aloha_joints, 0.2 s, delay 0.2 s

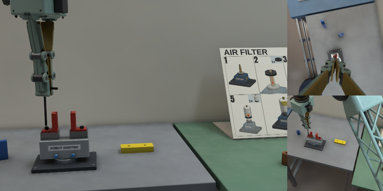R joints 41 44 83 0 53 159, 706 -577 196, 1 0 -100, -34 -94 0, 4. Torso joints 155. Camera 597 257 336, -15 -97 -20, -99 15 0
[0.708, 0.768, 1.443, 0.006, 0.927, 2.774, 0.02, 0.155]

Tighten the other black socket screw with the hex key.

[0.709, 0.769, 1.438, 0.006, 0.934, 2.124, 0.00, 0.155]
